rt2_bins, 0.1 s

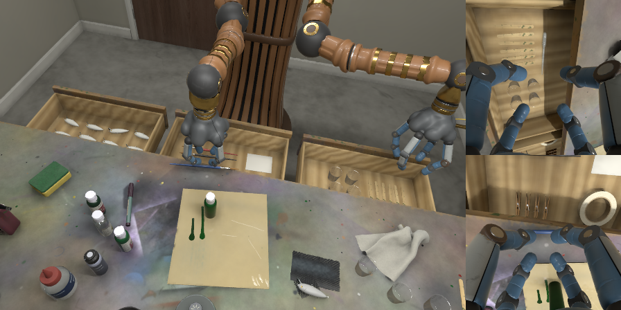R 856 -38 217, 0 1 -100, 60 80 1, 37, tips 0 -29 179, 29 0 179, 0 28 179, -29 0 179. L 734 587 239, 26 0 -97, 69 70 18, 75, tips 0 47 179, 47 0 178, 0 -47 179, -47 0 179. Camera 1433 115 985, -61 -7 -79, -20 98 6

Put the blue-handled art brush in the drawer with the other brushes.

0 128 128 119 128 128 128 206 128 128 128 128 128 128 128 128 128 128 128 128 128 128 128 128 128 128 158 128 128 128 128 128 128 128 128 128 128 128 128
